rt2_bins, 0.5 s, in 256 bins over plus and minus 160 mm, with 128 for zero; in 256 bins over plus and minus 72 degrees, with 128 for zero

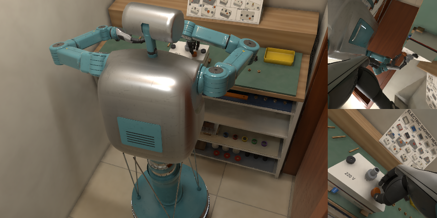R 495 -41 954, 0 0 -100, 100 -9 0, 24, tips 15 28 124, 21 67 125, 4 66 125. L 486 222 1049, 62 -75 21, 75 65 12, 96, tips 15 22 118, 21 -116 118, 4 -117 120. Base. Camera -766 -414 1984, 60 28 -74, 32 -94 -10

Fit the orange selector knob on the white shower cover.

0 128 128 128 128 128 128 222 128 131 128 128 124 128 128 123 128 128 128 128 128 128 128 0 128 128 128 128 128 128 128 128 128 128 128 128
